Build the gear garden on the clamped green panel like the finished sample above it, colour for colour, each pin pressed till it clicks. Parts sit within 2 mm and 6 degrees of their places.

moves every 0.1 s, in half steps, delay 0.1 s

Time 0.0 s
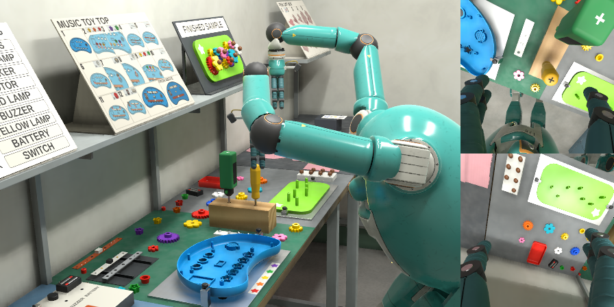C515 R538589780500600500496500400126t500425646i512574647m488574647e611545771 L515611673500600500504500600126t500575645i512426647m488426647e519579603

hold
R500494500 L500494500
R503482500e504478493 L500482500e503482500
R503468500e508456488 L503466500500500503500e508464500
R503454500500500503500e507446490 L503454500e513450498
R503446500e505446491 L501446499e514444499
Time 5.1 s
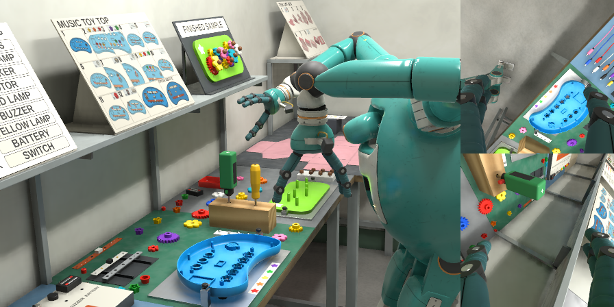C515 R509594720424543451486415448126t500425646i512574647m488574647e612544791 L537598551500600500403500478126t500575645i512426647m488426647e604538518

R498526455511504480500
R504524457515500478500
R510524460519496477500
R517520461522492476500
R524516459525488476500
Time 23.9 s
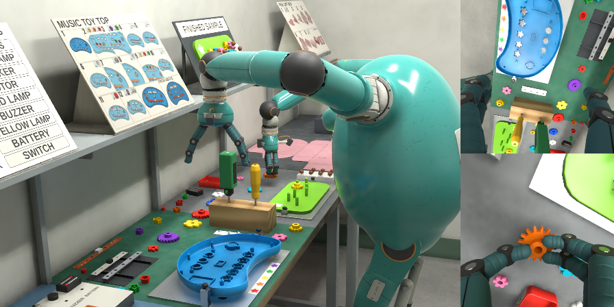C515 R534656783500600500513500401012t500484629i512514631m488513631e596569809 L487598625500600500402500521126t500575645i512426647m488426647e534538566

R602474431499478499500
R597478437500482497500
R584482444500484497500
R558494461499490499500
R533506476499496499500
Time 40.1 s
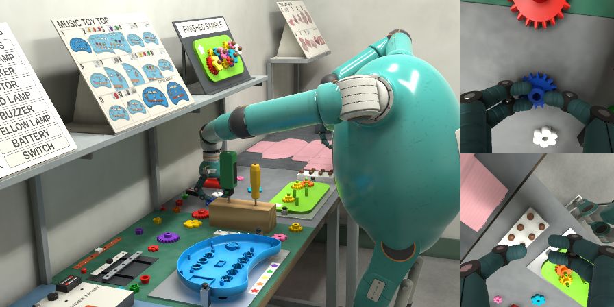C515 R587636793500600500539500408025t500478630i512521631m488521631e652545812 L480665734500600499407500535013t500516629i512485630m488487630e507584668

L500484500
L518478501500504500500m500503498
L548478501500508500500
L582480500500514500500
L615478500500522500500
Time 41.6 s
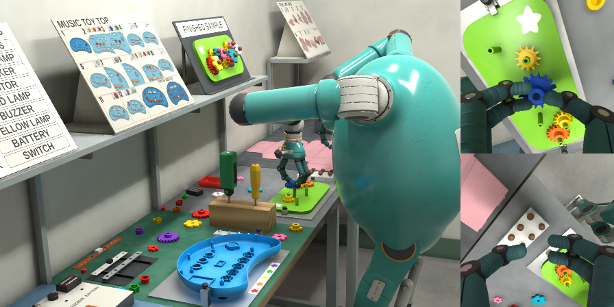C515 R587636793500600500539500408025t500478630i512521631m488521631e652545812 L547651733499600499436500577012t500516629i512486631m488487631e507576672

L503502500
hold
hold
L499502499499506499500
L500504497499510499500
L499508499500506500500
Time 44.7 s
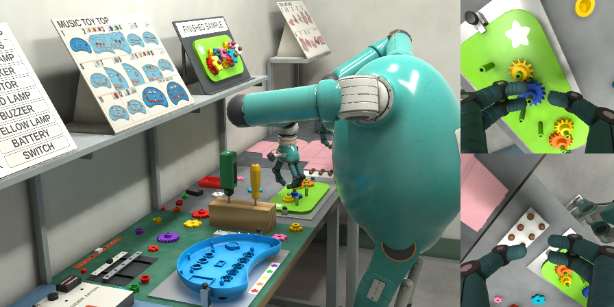C515 R587636793500600500539500408025t500478630i512521631m488521631e652545812 L539653731500600500444500583025t500522629i512480630m488480630e505576669

L373502475500532500500
L368506478500538500500
L368512484500542500500
L366526488500542500500
L369536485500540500500
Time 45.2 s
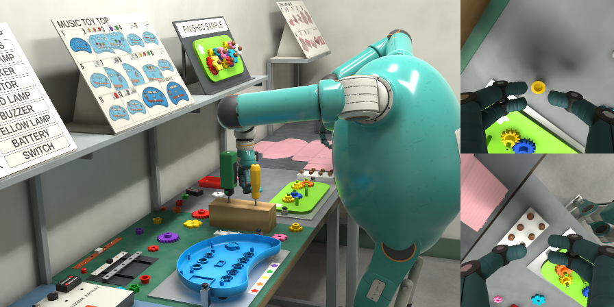C515 R587636793500600500539500408025t500478630i512521631m488521631e652545812 L504655726500600500475500597025t500522629i512480630m488480630e499574655

L382534478500536500500
L400522470501530501500
L417498448500526503500
L434476433500522503500
L458478442501516501500
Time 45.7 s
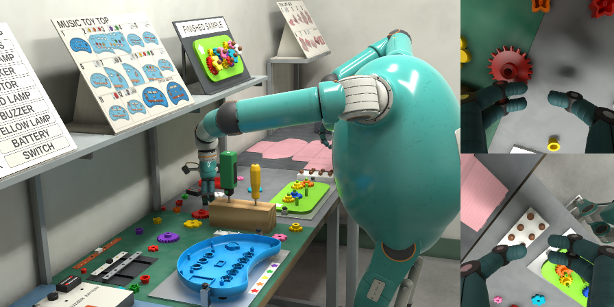C515 R587636793500600500539500408025t500478630i512521631m488521631e652545812 L476659716500600499504501600025t500522629i512480630m488480630e498578651

L477492460500508500500
L491500481
hold
hold
hold
L503512500
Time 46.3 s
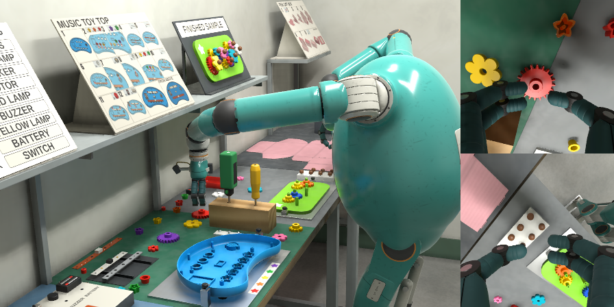C515 R587636793500600500539500408025t500478630i512521631m488521631e652545812 L471657709500600500509500600025t500522629i512480630m488480630e496575643

L503524500500502500500
L503528500
L501526499
L501522499
L501514499
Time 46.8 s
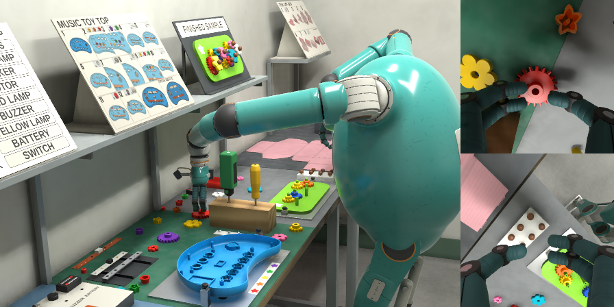C515 R587636793500600500539500408025t500478630i512521631m488521631e652545812 L472663709500600500510500599025t500522629i512480630m488480630e497578644

L501506501
hold
hold
hold
Lt500493500i500505500m500505500
hold
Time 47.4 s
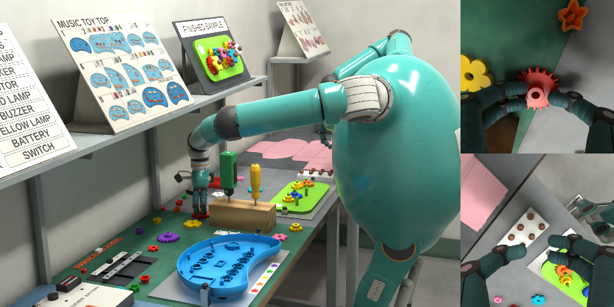C515 R587636793500600500539500408025t500478630i512521631m488521631e652545812 L472665709500600500510500599024t500521629i512480630m488480630e497579644

hold
Lt500502500m500505500
Li500499500m500505500
hold
Lm500505500
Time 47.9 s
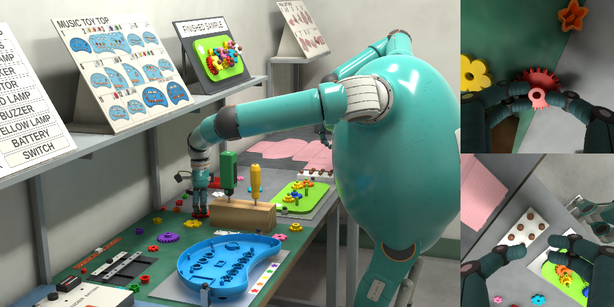C515 R587636793500600500539500408025t500478630i512521631m488521631e652545812 L472665709500600500510500599016t500518629i512483631m488487630e497579644

Lm500505500
Lt500499500i500501500m500500499
L500494500t500496499i500502499m500500499
L501482501t500495499i500503499m500501499
L512470514t500496499i500503499
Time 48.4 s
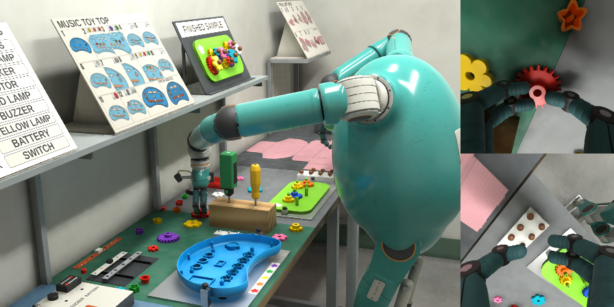C515 R587636793500600500539500408025t500478630i512521631m488521631e652545812 L472664709500600500510500599013t500517629i512484630m488490630e497579644

L528460534t500498501i500503501m500502501
L553458543t500496501i500504501m500504501
L577464538t500496501i500504501m500504501
L600476519t500496500i500505500m500504500
L622484501t500496500i500505500
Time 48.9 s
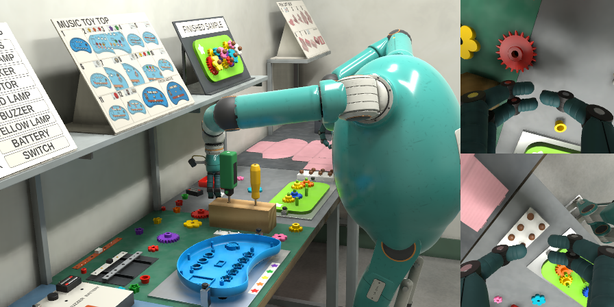C515 R587636793500600500539500408025t500478630i512521631m488521631e652545812 L486654717500600500510500599003t500511630i512489631m488494631e497574647

L630490489t500496500i500505500e498484493
L631490488t500496500i500505500e500486503
L630488492500498497500t500499499i500502499m500501499
L630492495t500497497i500503498m500503498
L624490498t500495496i500504497m500505497
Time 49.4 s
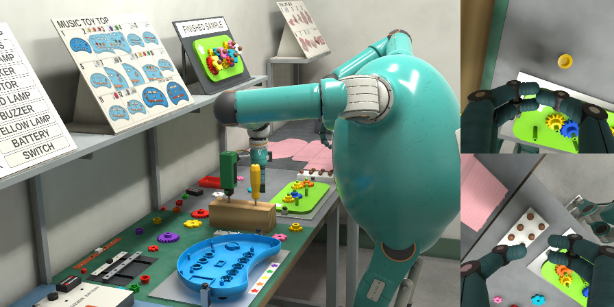C515 R587636793500600500539500408025t500478630i512521631m488521631e652545812 L521650715500600500509500600000t500507629i512495630m488496630e497570647

L617490497
L595496495
L563508493500500500500
L535512494
L513506498
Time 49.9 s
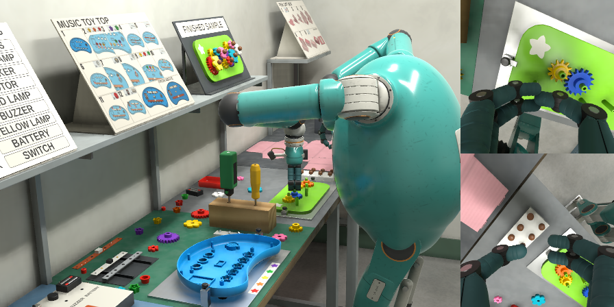C515 R587636793500600500539500408025t500478630i512521631m488521631e652545812 L546650713500600500510500600000t500505628i512496629m488498629e500573657

hold
hold
L482502502t500498499i500501499m500501499
L458506505t500506501i500494501m500494501
L425508510t500513503i500486501m500486501
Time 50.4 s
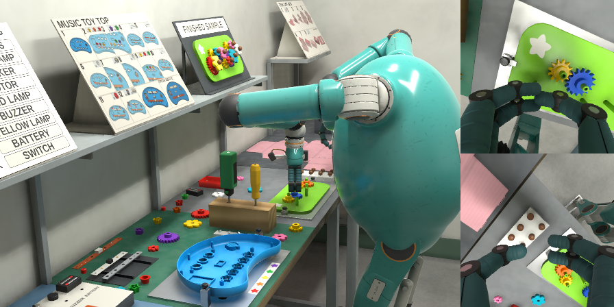C515 R587636793500600500539500408025t500478630i512521631m488521631e652545812 L544651714500600500509500600000t500505628i512496629m488497629e500574657

L397510514t500515502i500485501
L383514515i500488501m500487501e490490469
L377520515
L375524521
L375528523
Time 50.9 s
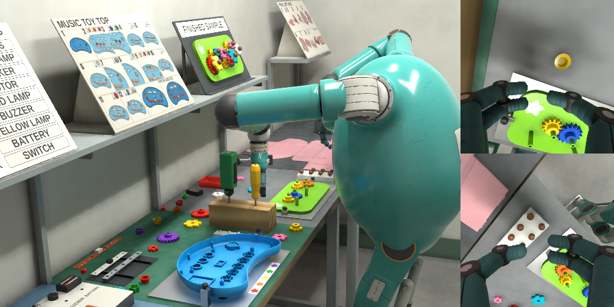C515 R587636793500600500539500408025t500478630i512521631m488521631e652545812 L515655718500600499509500600023t500521630i512480631m488481631e498573650

L378530526
L385530522
L403524505
L417510483500502503500
L432488456
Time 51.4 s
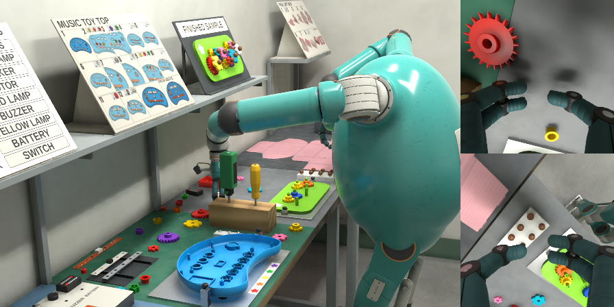C515 R587636793500600500539500408025t500478630i512521631m488521631e652545812 L485662722501600499510501600025t500521630i512479631m488480631e499578653

L442472439
L460478444
L477492460
L489500479
hold
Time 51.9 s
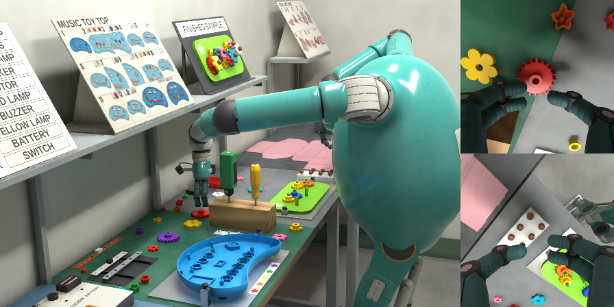C515 R587636793500600500539500408025t500478630i512521631m488521631e652545812 L473658709500600500510500599025t500521630i512479631m488480631e497575643

hold
hold
L494510503500502500500
L489520503500506500500
L490526502
L494524500
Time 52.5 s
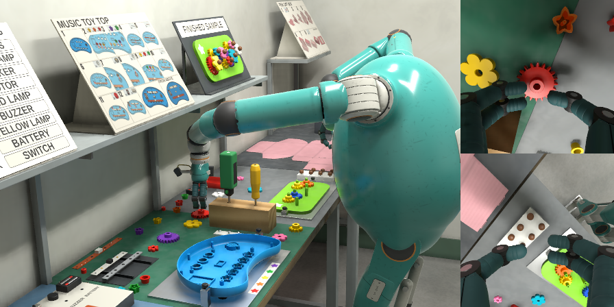C515 R587636793500600500539500408025t500478630i512521631m488521631e652545812 L472660709500600499512501599025t500521630i512479631m488480631e497577644

L500520500
L501514501
L500506500
hold
hold
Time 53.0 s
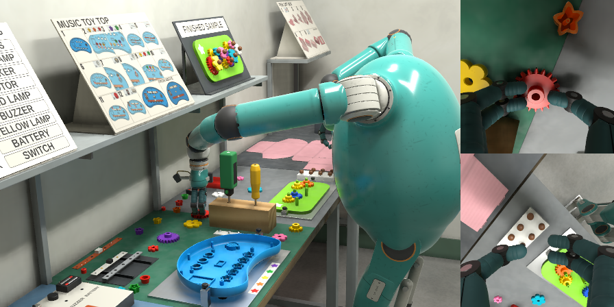C515 R587636793500600500539500408025t500478630i512521631m488521631e652545812 L471665710500600499513501599025t500521630i512479631m488480631e498580645

L500500500
Lt500494500i500504500m500505500
Lt500493500i500505500
Li500505500m500505500
Li500505500m500505500
Lt500502500i500501500m500501500
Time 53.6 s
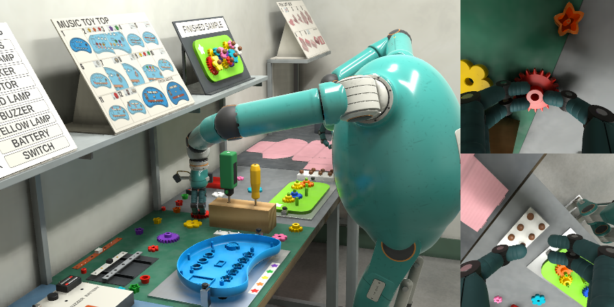C515 R587636793500600500539500408025t500478630i512521631m488521631e652545812 L471665709500600499513501599015t500515630i512484631m488484631e498579645

Lt500500498i500501499m500502498
Lt500497497i500503498m500503498
Lt500494496i500504497m500504497
Lt500496498i500503499m500503499
L500498500
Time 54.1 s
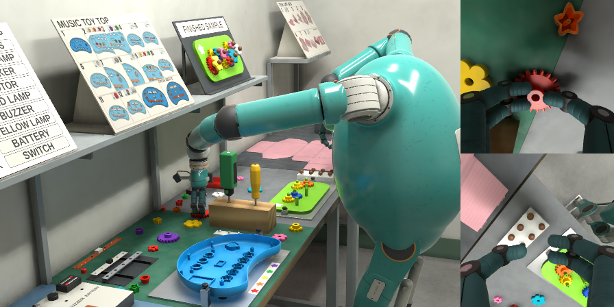C515 R587636793500600500539500408025t500478630i512521631m488521631e652545812 L471665709500600499513501599013t500515628i512485630m488485630e498579645

L501486501m500504499
L505472507i500503499
L522460523t500496499i500504499
L547456538
L575460539m500504498
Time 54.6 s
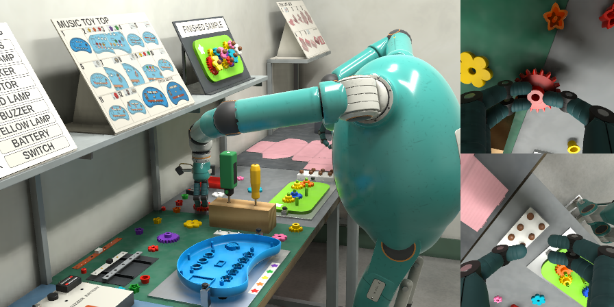C515 R587636793500600500539500408025t500478630i512521631m488521631e652545812 L474658713500600500513500599013t500515629i512485631m488486631e497576645

L600470530500498500500i500504498
L615482511
L623492494
L627498484500498497500m500505497e498490496
L627500481t500495498i500505497m500506497
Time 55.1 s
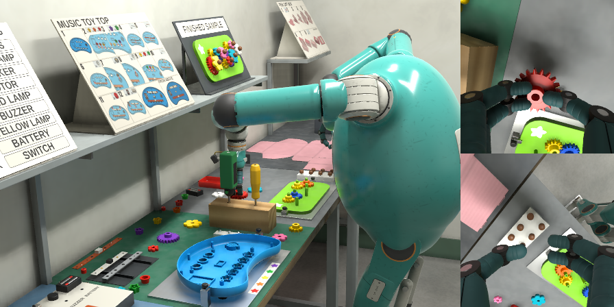C515 R587636793500600500539500408025t500478630i512521631m488521631e652545812 L504652716499600500512500599013t500515629i512485631m488486631e497571646

L628496485499498499500
L627492489499498499500
L620490497500498500500
L610492498
L578498498
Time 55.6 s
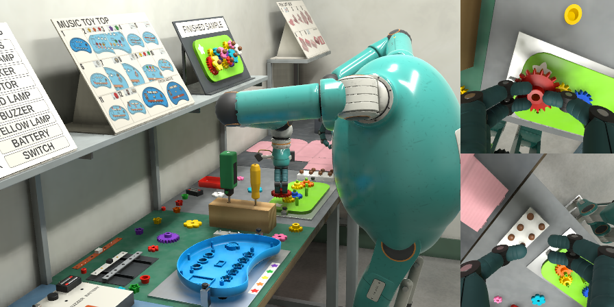C515 R587636793500600500539500408025t500478630i512521631m488521631e652545812 L538651713499600500510500599013t500515629i512486630m488486631e498572652

L545504501500498497500
L518506501
L506502500
hold
L500500500
hold
L501504499500492500500
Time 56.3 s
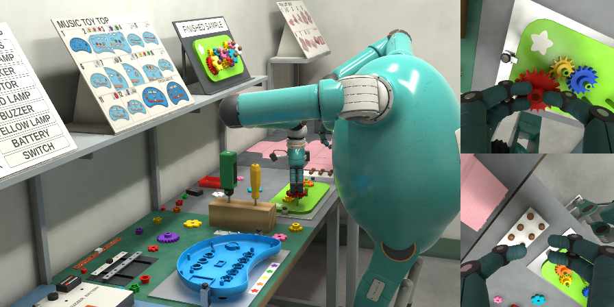C515 R587636793500600500539500408025t500478630i512521631m488521631e652545812 L547651713500600500509500600012t500515629i512486630m488486631e500574658

L503506500500484500500
L503506500500484500500
L501504501500486500500
L500506500500492500500
L500508500
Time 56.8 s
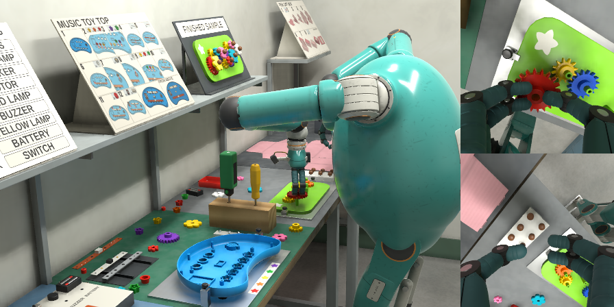C515 R587636793500600500539500408025t500478630i512521631m488521631e652545812 L548652713500600500498500600012t500515629i512486630m488486631e500576658

L500508500
L500508500
L500514500
L500520500
L499522499
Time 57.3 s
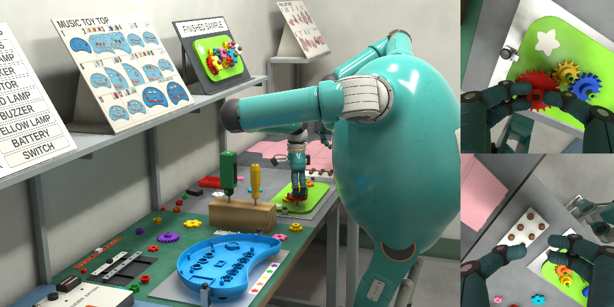C515 R587636793500600500539500408025t500478630i512521631m488521631e652545812 L547655713500600500497500600012t500515629i512486630m488486631e501578658

L499522499
L500520500
L500516500
L500510500e502498504
Le500496506
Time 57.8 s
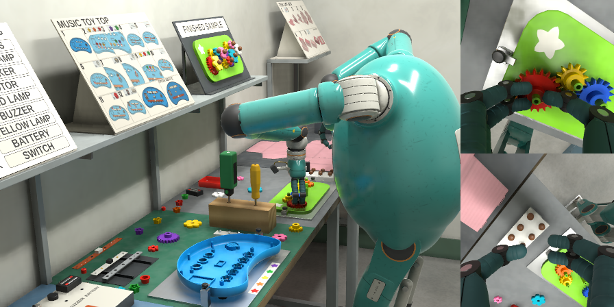C515 R587636793500600500539500408025t500478630i512521631m488521631e652545812 L547660713500600500497500600013t500515629i512486630m488486631e501581658

hold
hold
L501500499t500496498m500504498
Lt500499499i500501499m500502499
L501498501t500501500i500499500m500499500
L501494501t500502500i500498500m500498500
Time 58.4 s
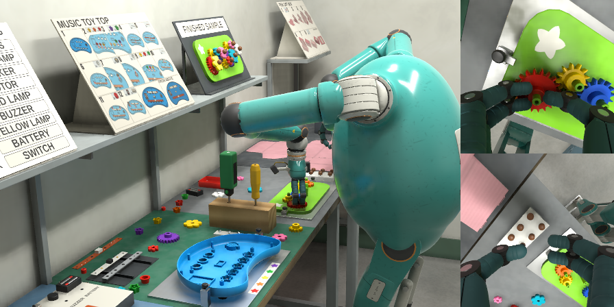C515 R587636793500600500539500408025t500478630i512521631m488521631e652545812 L547660713500600500497500600013t500516629i512486630m488486630e501580658

L501486501t500503500i500496500m500496500
L500476503t500504501i500495500m500495500
L492472503t500503500
L477472501t500502500m500497500
L448476506500502500500
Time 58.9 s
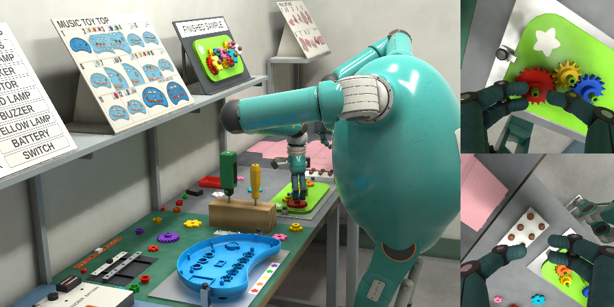C515 R587636793500600500539500408025t500478630i512521631m488521631e652545812 L547656713500600500497500600022t500520630i512481630m488481630e501578658

L414480513t500501500
L389488514500504500500
L373496514500506500500
L366502515500508500500
L366506518501508501500
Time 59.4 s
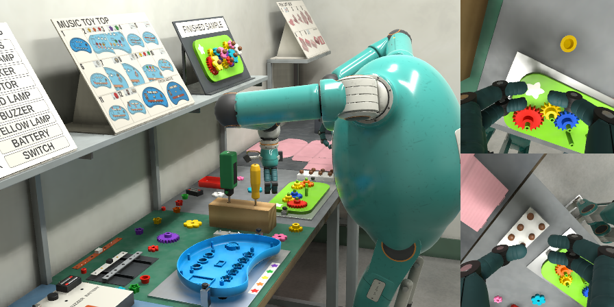C515 R587636793500600500539500408025t500478630i512521631m488521631e652545812 L523651717500600500500500600025t500521630i512480630m488480631e497572650

L363510515501508501500
L364516508499510501500
L374520489499510501500
L387522466501508501500
L411524431501508501500
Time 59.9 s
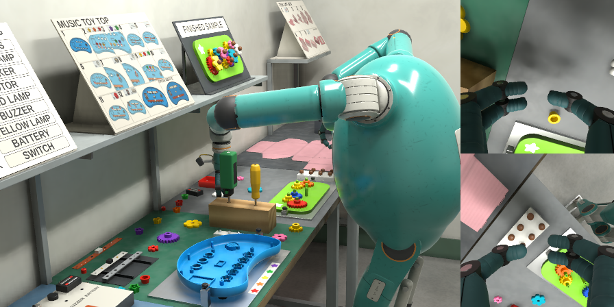C515 R587636793500600500539500408025t500478630i512521631m488521631e652545812 L486655719501600499508501600025t500522630i512480630m488480631e497574649

L432522402501510501500
L439516384500510503500
L440506379500508503500
L444494383500508500500
L446486388500508500500
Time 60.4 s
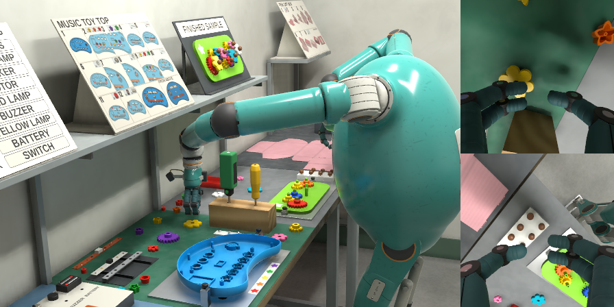C515 R587636793500600500539500408025t500478630i512521631m488521631e652545812 L465659693500600500516500599025t500522630i512480630m488480630e496575629

L445484395500506500500e507478436
L447486402500504500500
L460494425
L477506451499502499500
L488506475
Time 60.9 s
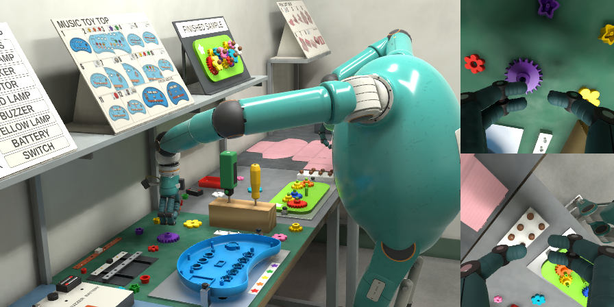C515 R587636793500600500539500408025t500478630i512521631m488521631e652545812 L451656666500600500521500598025t500522630i512480630m488480631e497571613

hold
hold
L500500500
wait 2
L499514499500504500500
L496528496500506500500
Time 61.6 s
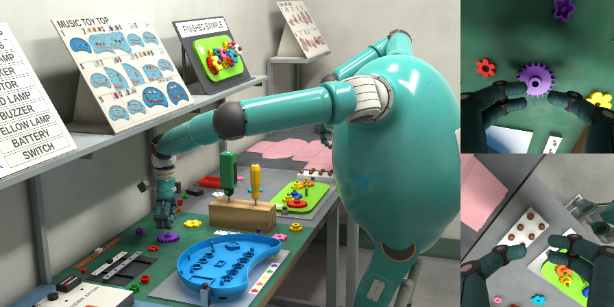C515 R587636793500600500539500408025t500478630i512521631m488521631e652545812 L450657663500600500522500598025t500522630i512480630m488480631e497571612

L498530496
L499524499
L500520500
L500516500
hold
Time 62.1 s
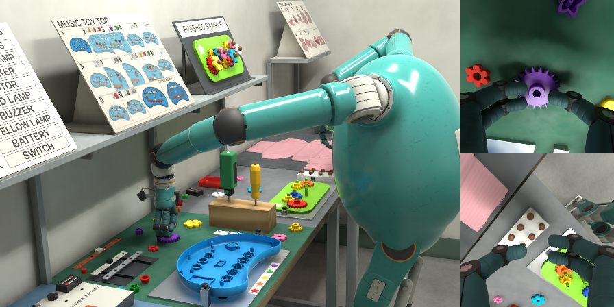C515 R587636793500600500539500408025t500478630i512521631m488521631e652545812 L449664662500600500524500597025t500522630i512480630m488480631e497575613

hold
L499500501
hold
L500500500
hold
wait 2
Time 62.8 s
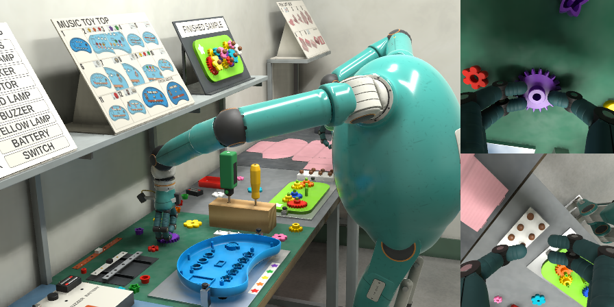C515 R587636793500600500539500408025t500478630i512521631m488521631e652545812 L449665662500600500524500597025t500522630i512480630m488480631e498576614

L500500497
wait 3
Lt500494500i500504501m500505500
hold
Li500505500m500505500
Lt500497500i500505500m500505500
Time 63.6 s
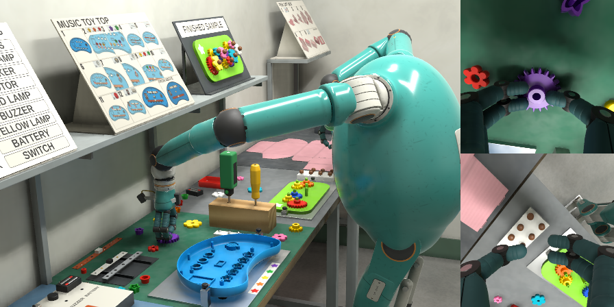C515 R587636793500600500539500408025t500478630i512521631m488521631e652545812 L449665662500600500524500597018t500518630i512482631m488483631e498576614

Lt500502500i500501500m500505500
Lt500501499i500501499m500501500
Lt500498497i500503498m500501498
Lt500495497i500504498m500501498
Lt500496498i500503499
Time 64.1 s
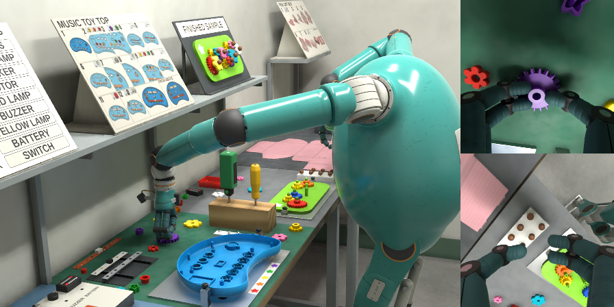C515 R587636793500600500539500408025t500478630i512521631m488521631e652545812 L449665662500600500524500597015t500518629i512484631m488486631e498576614

Li500503499
hold
Lt500496499i500504498m500503499
hold
L501494501
L503482503
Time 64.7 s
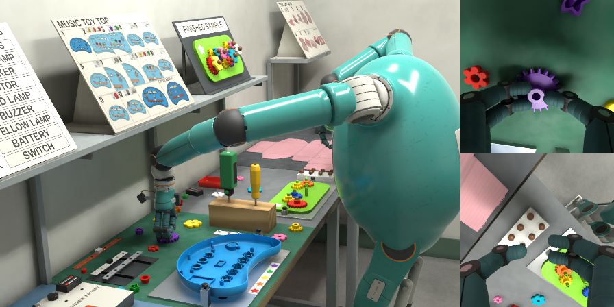C515 R587636793500600500539500408025t500478630i512521631m488521631e652545812 L449665662500600500524500597014t500516629i512485631m488486630e498576614

L509476522500502500500
L522478553500504500500
L536484585500508500500
L545488607500512500500
L554490618500516500500
